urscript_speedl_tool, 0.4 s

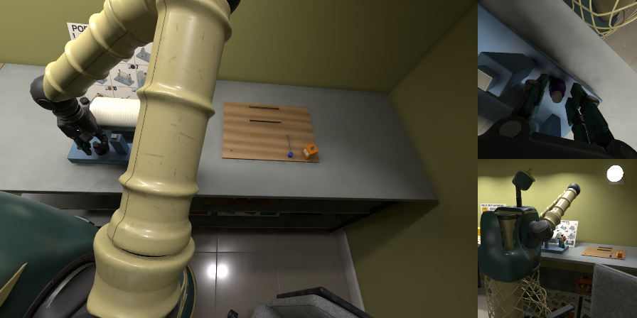R -408 669 412, 0 100 0, -93 0 -38, 43. Base. Camera 752, 10 86 50, 99 -11 0

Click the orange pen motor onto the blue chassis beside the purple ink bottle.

speedl(in_tool([0.006, -0.010, -0.168, 0.00, 0.00, 0.00]), a=5)
rq_move(156)
set_base([0.000, 0.000, 0.000])
